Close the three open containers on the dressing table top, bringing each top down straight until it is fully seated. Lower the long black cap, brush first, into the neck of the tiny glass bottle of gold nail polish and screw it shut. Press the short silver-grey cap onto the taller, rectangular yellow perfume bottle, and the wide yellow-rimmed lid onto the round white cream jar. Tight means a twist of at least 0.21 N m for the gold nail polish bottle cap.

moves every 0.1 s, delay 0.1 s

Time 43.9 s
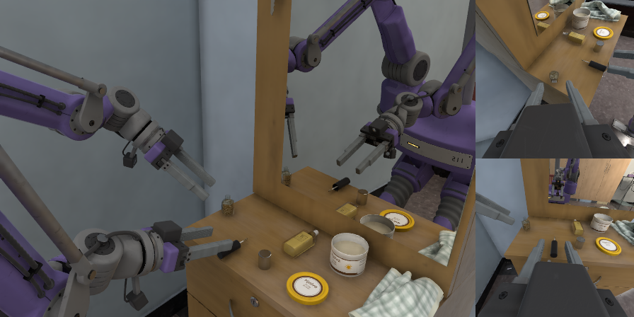C527 R492631417570529565568500427042e433535324 L485629454573567485481500402046e384540390

R503509503511500488496
R504509503509500490500
R504510503507500493500
R504510503504500496500
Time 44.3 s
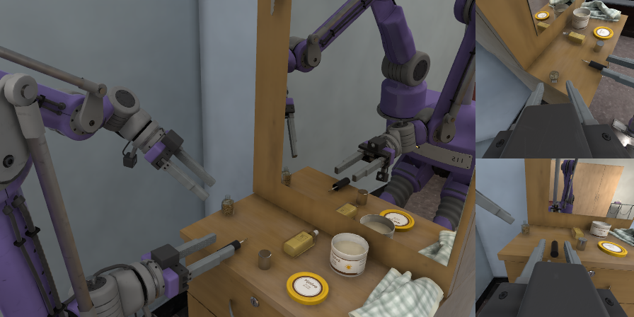C527 R494635418573505568568500427038e440549341 L485629454573567485481500402046e384540390

R504510503
R502506502
hold
R500500500
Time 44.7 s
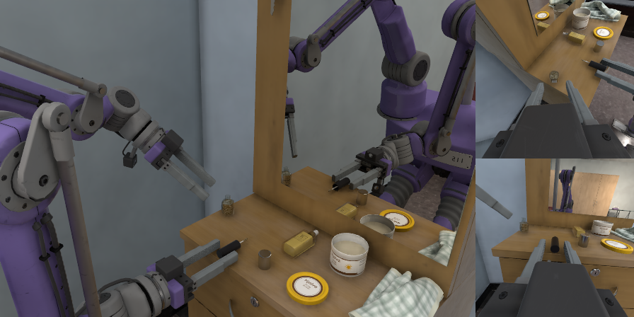C527 R495639419573500568568500427038e442556347 L485629454573567485481500402046e384540390

hold
R500500500500500500462
R500500500
hold
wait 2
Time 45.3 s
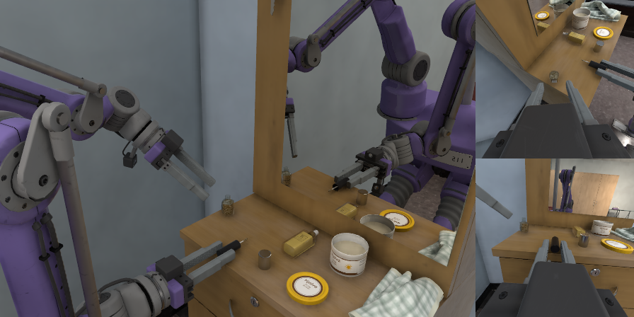C527 R495639419573500568568500427018e442556346 L485629454573567485481500402046e384540390

hold
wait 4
R500499500500500501500
R500494500498500503500
R500487501495501505500
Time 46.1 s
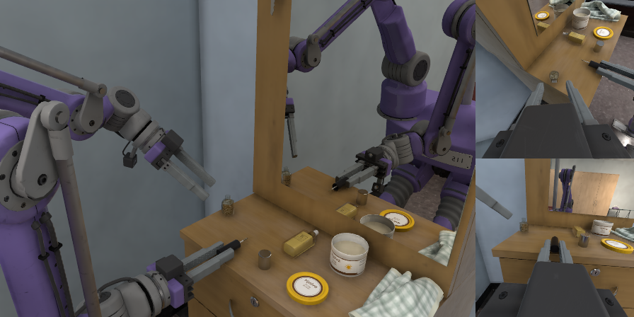C527 R495639419573501568568501427017e442556346 L485629454573567485481500402046e384540390

R500482503492500508500
R500480505489500511500
R500481507488500513500
R500482508488500513500
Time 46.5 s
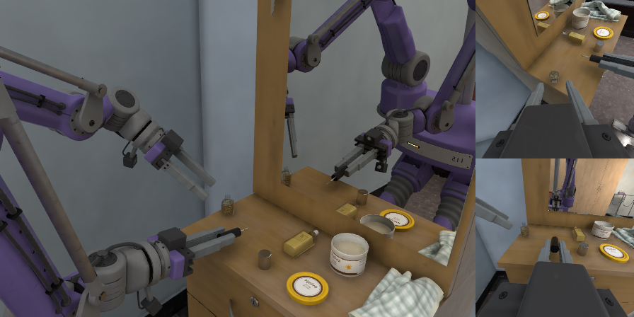C527 R495631421572521566568500426017e436541333 L485629454573567485481500402046e384540391

R500482509488500513500
R499482509487500513500
R499482508487499513500
R499483508488499514500
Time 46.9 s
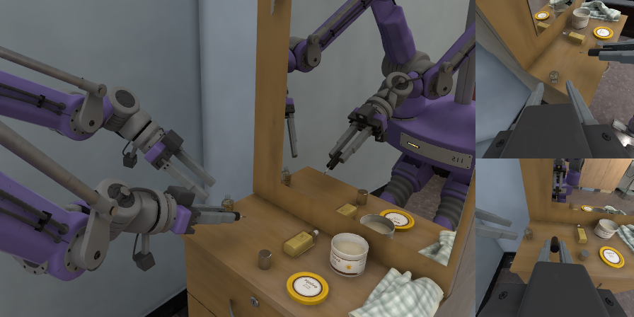C527 R495623425565548559568499426017e429530316 L485629454573567485481500402046e384540391

R499485508488500514500
R499487509488500513500 L502501500500501500493
R499490509487500513500 L507506500500503500500
R499493508487500513500 L512511499500505500500
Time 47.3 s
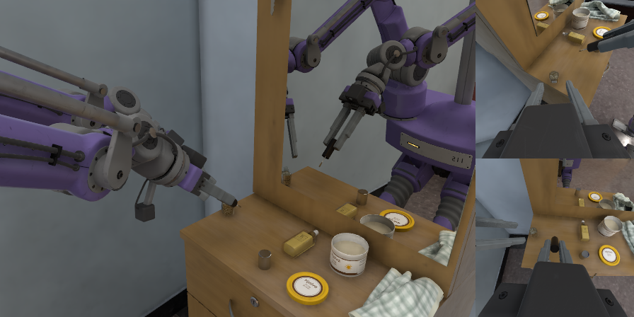C527 R494616428552570548568500427017e428528311 L486629454573567485479500402045e384541391

R499496508488500513500 L514513499501505500500
R498498508488500514500 L513512498501504500500
R497499508487500514500 L510510497
R498499508487500513500 L509508497
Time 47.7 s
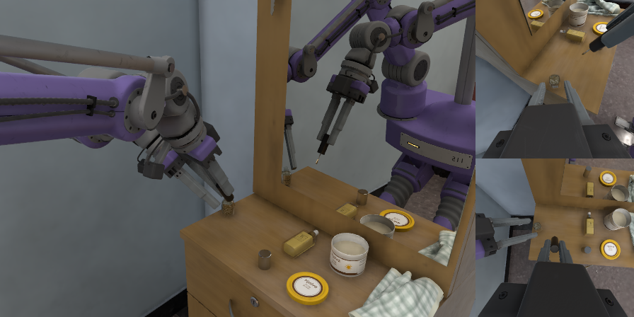C527 R493614432535588533568500427017e431532318 L492635453572567480473501404039e388545395

R498499508487500513500 L509508498
R498499508487500514500 L509509498
R498498508488500514500 L509509498
R498498507488500513500 L509508498
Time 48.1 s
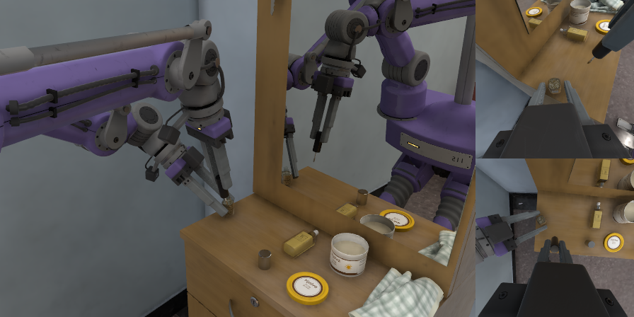C527 R492614435515598514568500427017e437541331 L495639452572567480473501404039e391548396

R498499506490500511500 L505504498
R499499504492500508500
R499499502
R500500500499500501500
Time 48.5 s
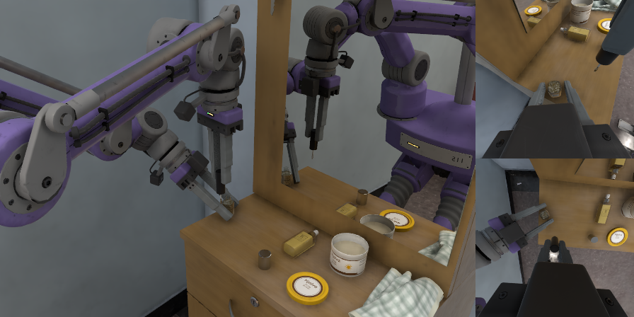C527 R492613438501600500568500427017e444556345 L497640451572567480473501404039e392549396

hold
hold
R500501501500478500500 L500500500500500500461
R499501501500456500500 L500500500
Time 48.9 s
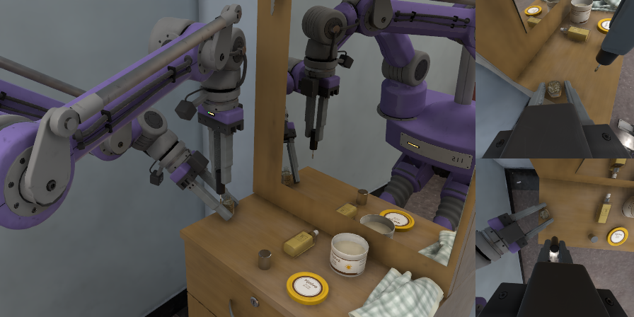C527 R492613438500600500572500430017e444557346 L497640451572567480473501404039e392549396

R499501500500449500500
R499501500500448500500
R500501500500448500500
R500501500500448500500
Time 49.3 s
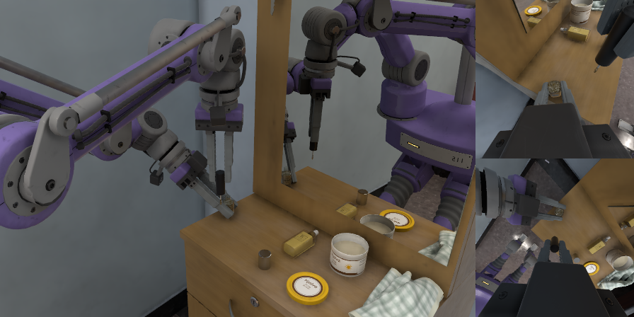C527 R491614438500600500600500501017e444557346 L497640451572567480473501404023e392549396

R500501500500448500500
R499501500500448499500
R499501500500448499500 L499497497
R499501500500447500500 L497494493
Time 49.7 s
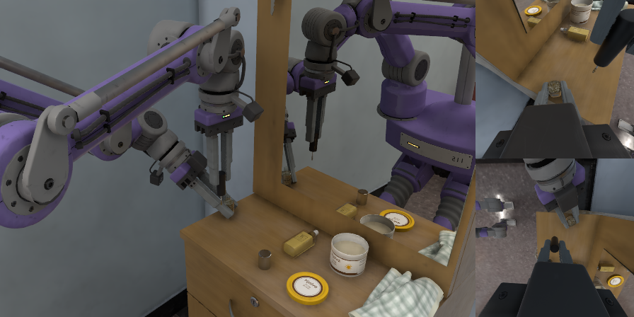C527 R491614438500600500569500572017e444556346 L497640451572567480473501404023e392549396

R500501499500447500500 L496495483
R500501499500448500500 L495498473
R500501499500448500500 L495500470
R500501499500448500500 L495501473
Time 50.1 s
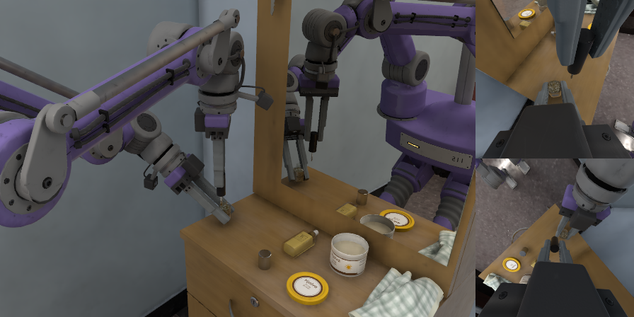C527 R491615437500600500496500600017e444556345 L495638442572567481473501404023e390545392

R500501499500448500500 L497503484
R500501499500452500500 L499505495
R501501500500470500500 L500504500
hold
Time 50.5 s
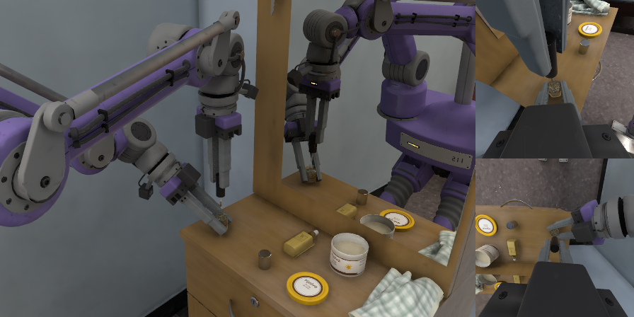C527 R491615437500600500430500572017e444555345 L494640437572567480473501404023e389542389

R500500500500498500500
hold
hold
R499503499
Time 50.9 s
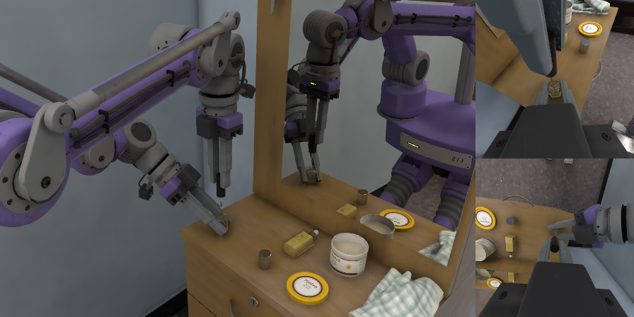C527 R491615437500600500427500569017e444555345 L494640437572567480473501404023e389542389

R499507499
R500509499
R500510499500500499500
R500511500
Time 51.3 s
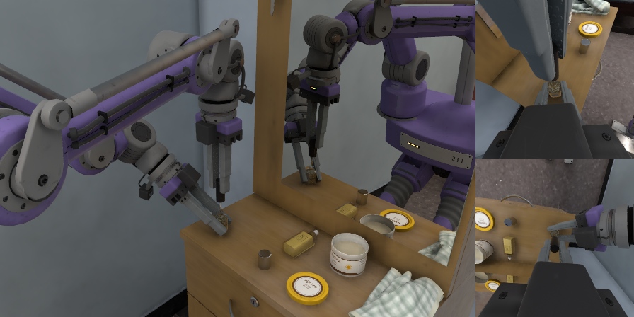C527 R491618437500600500427500569017e444555344 L494640437572567480473501404023e389542389

R500511500
R500511500
R500511499
R500509499
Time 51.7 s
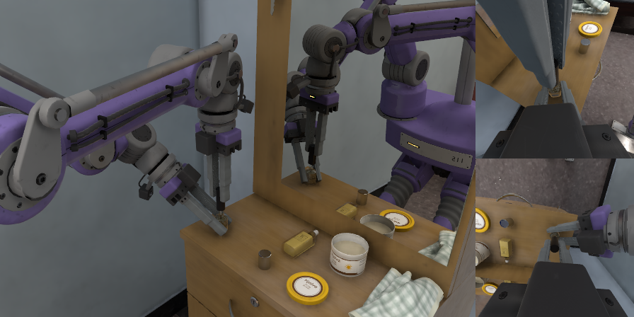C527 R491623437501600500427500569017e443554344 L494640437572567480473501404023e389542389

R500507500
R500506500
R500506500
hold
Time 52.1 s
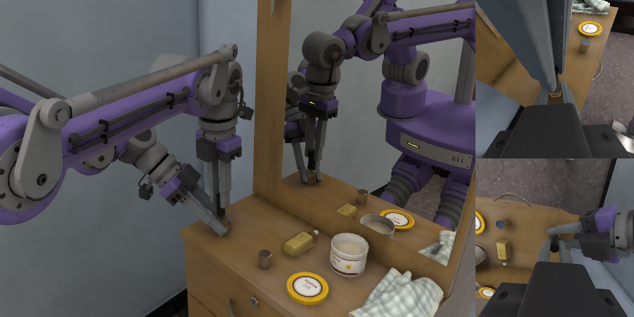C527 R491626437501600500427500569017e444554344 L494640437572567481473501404023e389542389

L500500500499500500500
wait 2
R500503500500523501500
R499502500500545501500
R499502500500553501500
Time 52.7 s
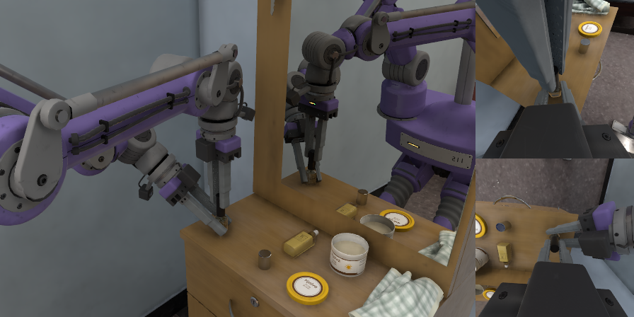C527 R491626437501600500438500578017e444554344 L494640437572567480473501404023e389542389

R499502501500554501500
R500502501500554501500
R500502501500554500500
R500502501501554500500
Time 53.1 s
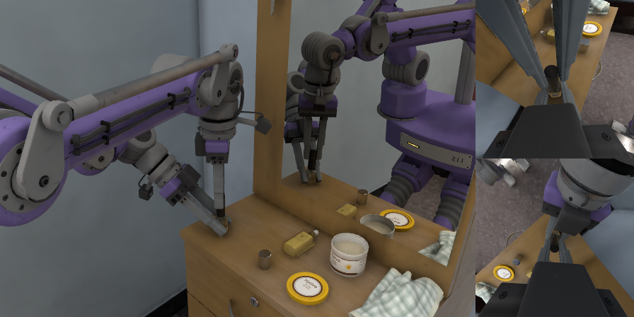C527 R491626437500600500513500599017e444555344 L494640437572567480473501404023e389542389

R500502501501554501500
R500502501500554501500
R501502501500554501500
R501502501501554501500
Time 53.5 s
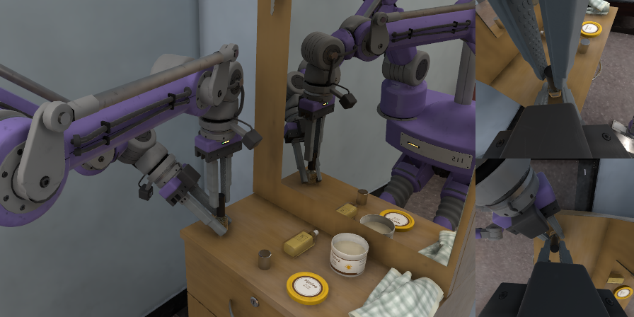C527 R491626438500600501581499558017e444555345 L494640437572567480473501404023e389542389

R501502500501554500500
R501502500501553500500
R501502500501553501500
R501502500500554501500
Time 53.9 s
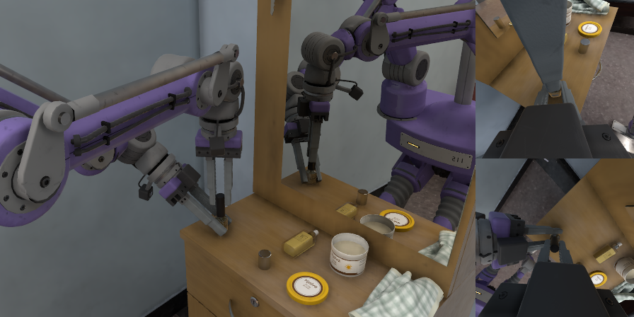C527 R491626438501600501598500481017e444555344 L494640437572567480473501404023e389542389

R501502500500554501500
R501502500501554500500
R501502500501554500500
R501502500501554500500
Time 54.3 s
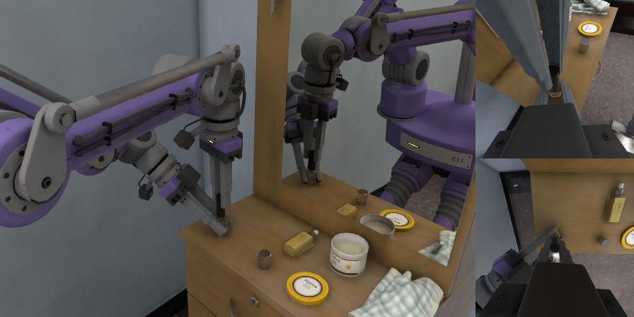C527 R492626437501600501554500416017e444555345 L494640437572567480473500404023e389542389

R500502499501554500500
R500502499501554500500
R500502499501554501500
R500502499501554501500
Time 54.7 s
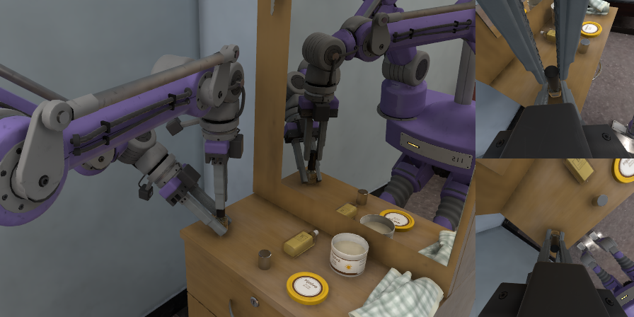C527 R492626437501600501475501403017e444555344 L494640437572567480473501404023e389542389

R500502499500554500500
R500502500500554500500
R499502500501554500500
R499502500501554500500
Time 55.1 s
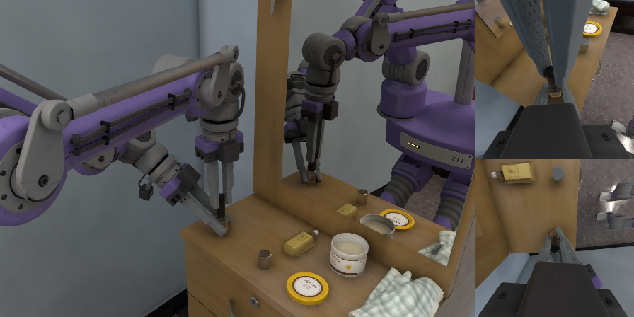C527 R492626437501600500412501452017e444555344 L494640437572567480473500404023e389542389

R499502500500550501500
R500502500500531501500
R500502500500511500500
hold
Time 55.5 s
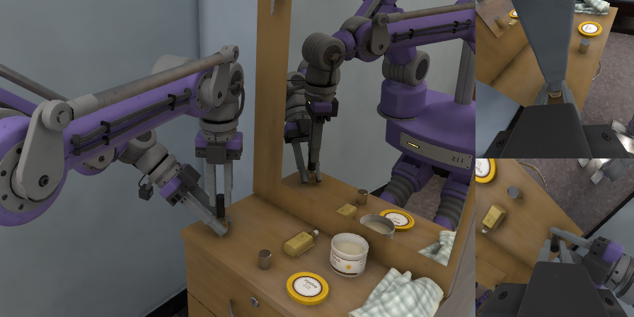C527 R491627437500600500401500516017e444555344 L494640437572567480473500404023e389542389

hold
R500500500
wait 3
R500500500500500500515
R500500500500500500511
hold
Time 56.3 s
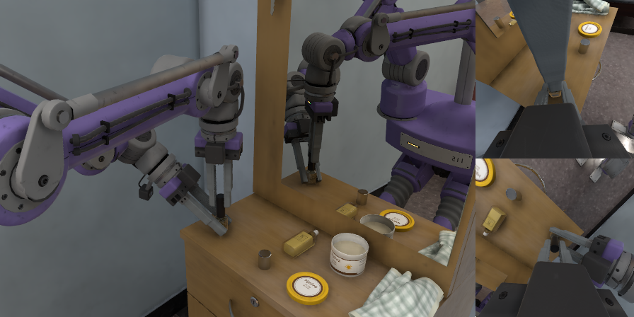C527 R491627437501600500402501518017e444555344 L494640437572567480473500404023e389542389

hold
R500500500500499500500
R500501500500482500500
R500501500500461500500
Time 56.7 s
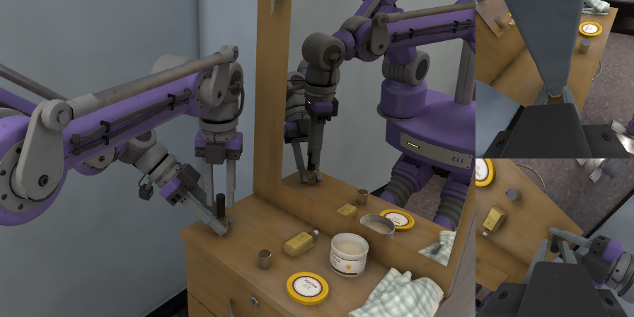C527 R491627437501600500402501517028e444555344 L494640437572567480473500404023e389542389

R500501500500450500500
R500500500500448499500
R500500501500448499500
R500500501500448500500
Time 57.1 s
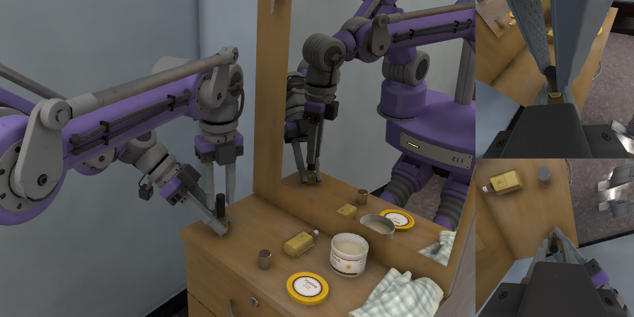C527 R491627437501600501413501451028e444554344 L494640437572567480473500404023e389542389

R500500500499447500500
R500499500499447499500
R500499501500448499500
R500500500500448500500
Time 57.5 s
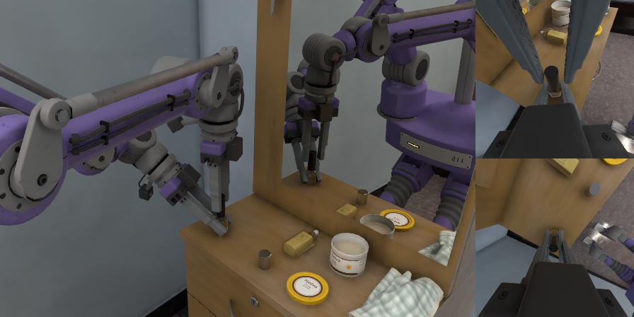C527 R491627437501600501475501403028e444554344 L494640437572567480473500404023e389542389

R500500500499447500500
R500500500499447499500
R500500501500448499500
R500500501500448500500
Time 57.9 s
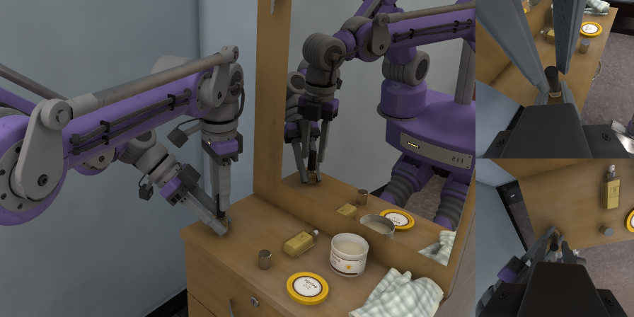C527 R491627437501600501552501415028e444554344 L494640437572567480473500404023e389542389

R500500500499448500500
R500500500499447499500
R500500500500447499500
R500500500500448500500
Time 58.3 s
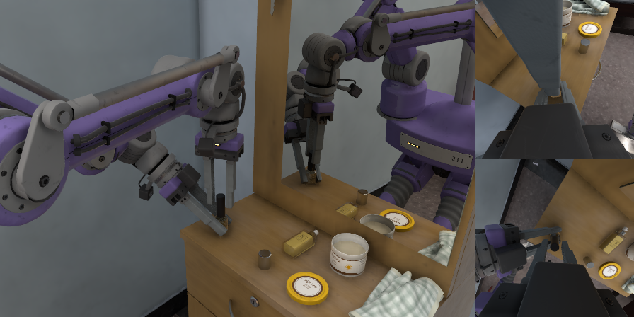C527 R491627437500600501598500479028e444555344 L494640437572567480473500404023e389542389

R500500500500448500500
R500500501500447499500
R500499501500447499500
R500499500499449499500
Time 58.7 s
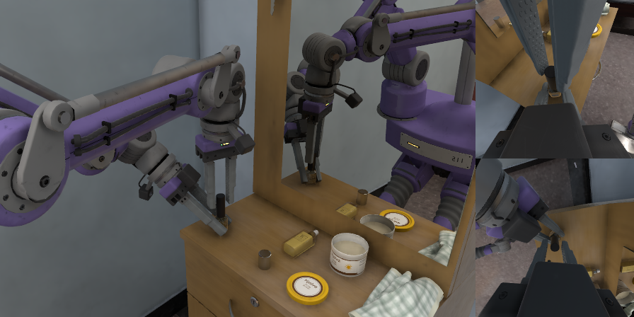C527 R491627437500600501583499556028e444555344 L494640437572567480473500404023e389542389

R500500500499466499500
R500500500500487500500
R500500500
R500500500500500500472
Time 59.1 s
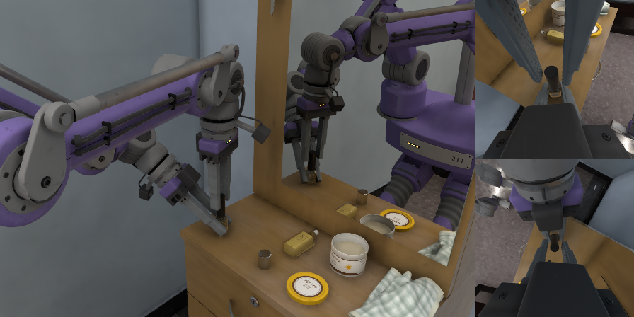C527 R491626437500600501545499589028e444555345 L494640437572567480473500404023e389542389

hold
hold
hold
hold
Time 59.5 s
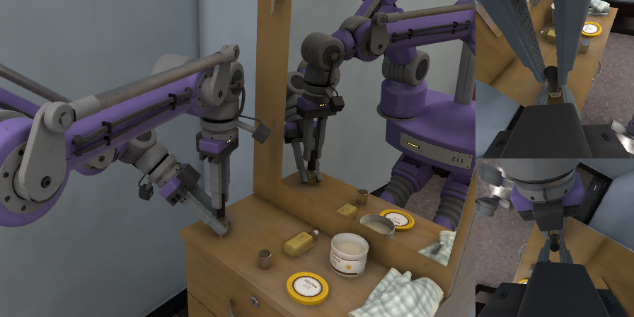C527 R491626437500600501545499589017e444555345 L494640437572567480473500404023e389542389

hold
R500501500500519500500
R500501500500538500500
R500501500500544500500
R500501500500544501500
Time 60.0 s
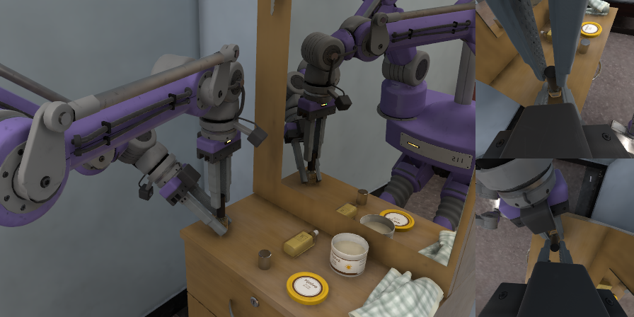C527 R491626437500600501568499573017e444555345 L494640437572567480473500404023e389543389

R500501500500544501500
R500501499500544500500
R500501499500544500500
R500501499500544501500
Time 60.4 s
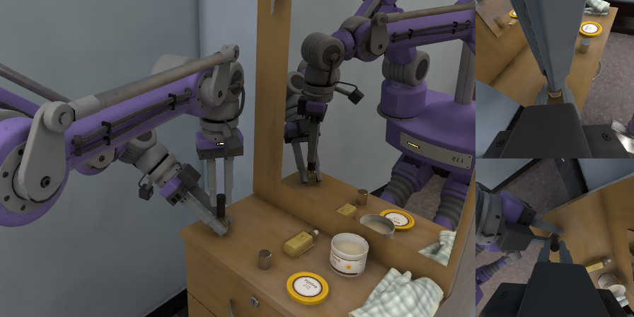C527 R491626437501600501599499514017e444555344 L494640437572567480473500404023e389542389

R500501500500544501500
R500501500500543501500
R500501500500533501500
R500501499500523501500
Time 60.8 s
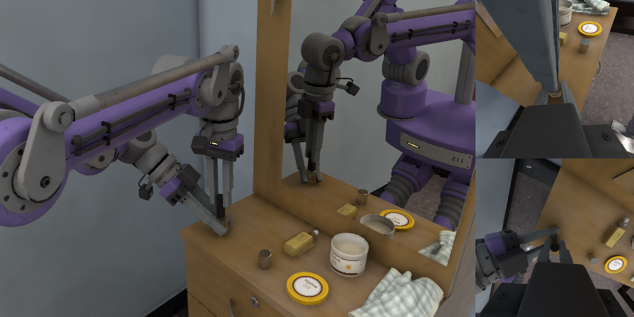C527 R491626437501600500586500450017e444555345 L494640437572567480473500404023e389542389

R500501499500519501500
R500501500500519501500
R500501500500519501500
R500501500500519500500
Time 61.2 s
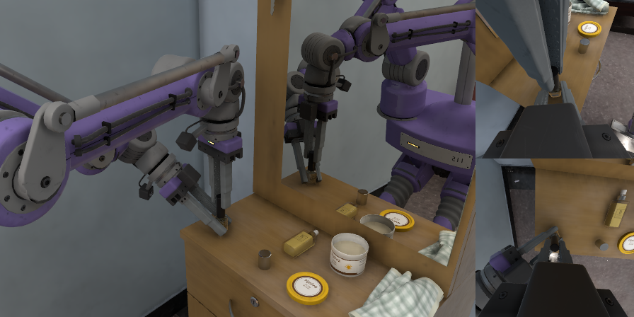C527 R491626437500600500566500425017e444555345 L494640436571567480472500404023e389543389

R500501500500519500500
R500501500501517501500
R500501500501511501500
R500501500500505500500
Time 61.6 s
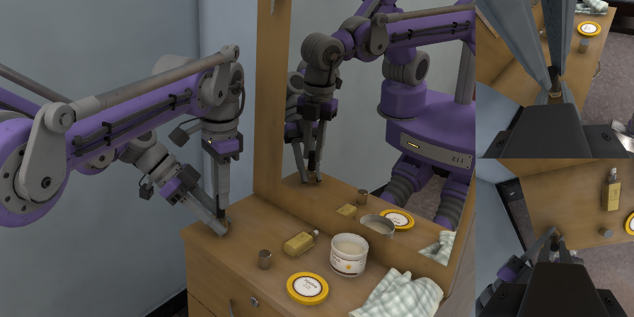C527 R491627437500600500544500410017e444555345 L494640436571567479472500404023e389543389

hold
L500500501500498500500
hold
R500501500500501500517
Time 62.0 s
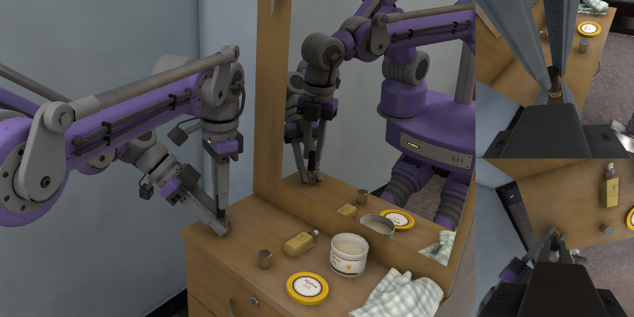C527 R491627437500600500541500409017e444555345 L494640437572567479472500404023e389543389

hold
hold
hold
R500498500
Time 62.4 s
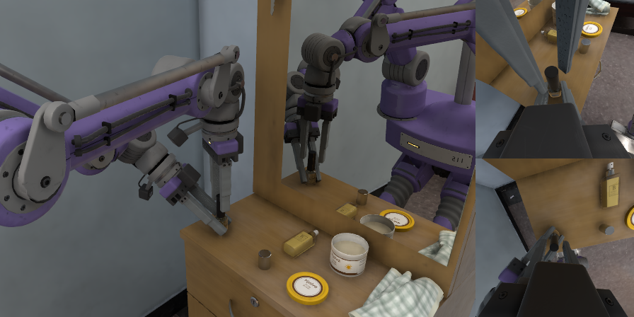C527 R491627437500600500541500409034e444555344 L494640437572567480474500404023e389542389

R500491500
R500484499
R503479496500499500500
R507478491501498499505 L500499500
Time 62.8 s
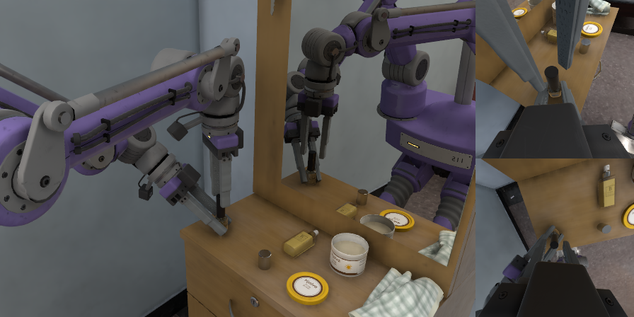C527 R491623437500600500540500408034e444555344 L494640437572567480474500404023e389542389

R516488478502495497500 L501496503
R525498466502491496512 L502494508
R529503461502490496500 L504496519
R529505462503490496500 L506499529
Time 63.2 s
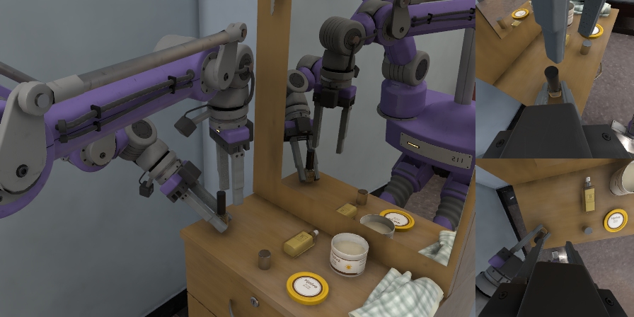C527 R498618428504600503548501412046e444547336 L494639438572567480474500404023e389543390

R527508465503490495500 L506501530
R523510470502490495500 L505502525
R514515482502491496500 L503503513
R506518494502493497500 L501504504
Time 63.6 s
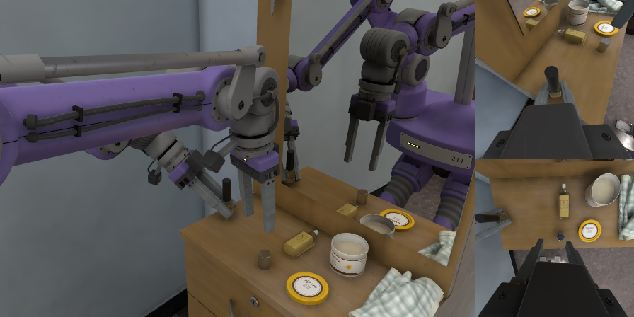C527 R510621412510599508561501421046e442539325 L497639450572567480473500404023e392548396

R501514499501495497500 L500503501
R500509500500497498500
R500505500
R500502500500499500500
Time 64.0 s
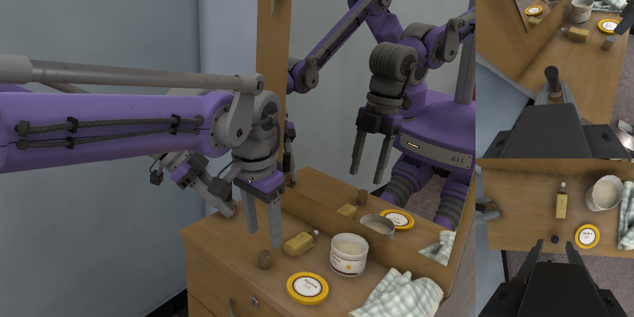C527 R511627411513599511567500426046e442538324 L497640451572567480474500404023e392549396

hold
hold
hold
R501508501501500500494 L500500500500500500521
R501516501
